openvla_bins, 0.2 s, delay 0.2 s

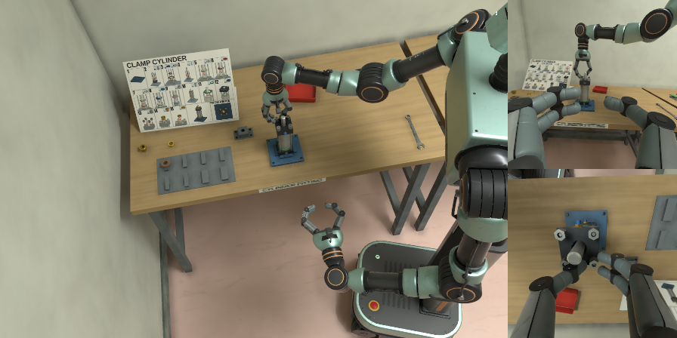R 84 -190 1641, 9 54 84, -98 20 -2, 15, tips 0 -17 145, 12 16 147, -12 15 146. L 202 110 1387, -17 -87 46, 98 -19 1, 29, tips 0 24 129, 12 -23 131, -12 -23 131. Base. Camera 2317, -9 -54 -84

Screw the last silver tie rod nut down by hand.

128 127 129 121 88 66 30 128 128 128 128 128 128 128 128 128 128 128 128 128 128 128 59 128 128 128 128 128 128 128 128 128 128 128 128
